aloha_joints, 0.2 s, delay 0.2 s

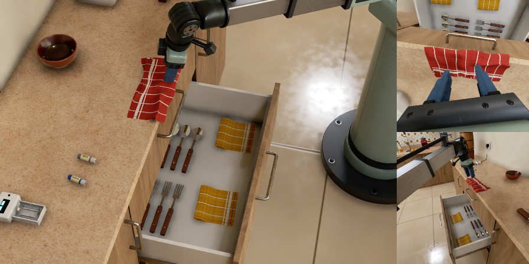R joints 3 100 174 174 -14 -92 23, 909 -102 521, 12 -24 -96, 48 86 -16, 50. Camera 1451 991 1770, -31 -54 -78, -86 51 -1
[0.059, 1.743, 0.174, 0.174, -0.239, -1.607, 0.404, 0.54]

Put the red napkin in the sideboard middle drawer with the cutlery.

[0.011, 1.723, 0.151, 0.151, -0.387, -1.458, 0.241, 0.54]
